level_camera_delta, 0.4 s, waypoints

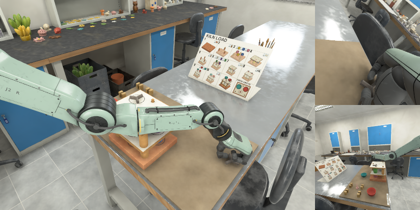R 290 629 491, 0 100 0, 100 1 -8, 12, tips 22 34 129, 23 78 131, 7 52 90, -13 48 80. Base. Camera 645, 0 60 80, 100 0 0

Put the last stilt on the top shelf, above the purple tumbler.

R500506500500500500499t500501500i500498500m500500500r500500499 B500500500
